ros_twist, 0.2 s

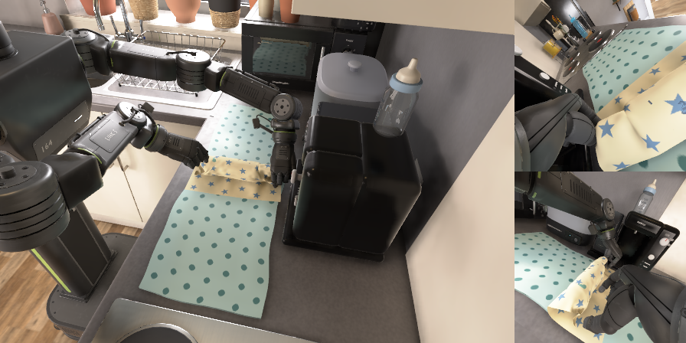R 440 47 82, 8 36 -93, 99 6 11, 29, tips 13 11 105, 12 68 105, 5 37 62, -8 34 56, -18 33 50. L 656 69 21, 0 0 -100, -13 99 0, 0, tips 12 -33 106, 14 -43 105, 5 -38 52, -9 -36 47, -18 -35 43. Camera 709 -511 615, -13 71 -69, 98 21 3

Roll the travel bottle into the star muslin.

right_twist: {linear: {x: 0.078, y: 0.058, z: 0.008}, angular: {x: 0.03, y: 0.13, z: -0.08}}
right_gripper: {position: 0.034}
right_thumb: {thumb_x: 0.000, thumb_y: 0.000, thumb_z: 0.000}
right_index: {index_x: 0.000, index_y: 0.000, index_z: 0.000}
right_middle: {middle_x: 0.000, middle_y: 0.000, middle_z: 0.000}
right_ring: {ring_x: 0.000, ring_y: 0.000, ring_z: 0.000}
right_little: {little_x: 0.000, little_y: 0.000, little_z: 0.000}
left_twist: {linear: {x: 0.000, y: 0.000, z: 0.000}, angular: {x: 0.00, y: 0.00, z: 0.00}}
left_gripper: {position: 0.000}
left_thumb: {thumb_x: 0.000, thumb_y: 0.000, thumb_z: 0.000}
left_index: {index_x: 0.000, index_y: 0.000, index_z: 0.000}
left_middle: {middle_x: 0.000, middle_y: 0.000, middle_z: 0.000}
left_ring: {ring_x: 0.000, ring_y: 0.000, ring_z: 0.000}
left_little: {little_x: 0.000, little_y: 0.000, little_z: 0.000}
